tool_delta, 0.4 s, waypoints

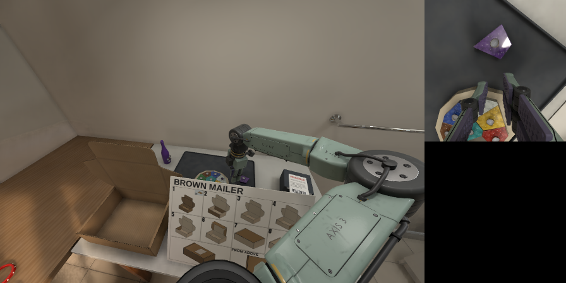R 107 555 444, -1 100 -1, 37 0 -93, 22. Base. Camera 1361, 0 61 79, 100 0 0

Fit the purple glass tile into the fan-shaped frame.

R562500508500501519500 B500500500
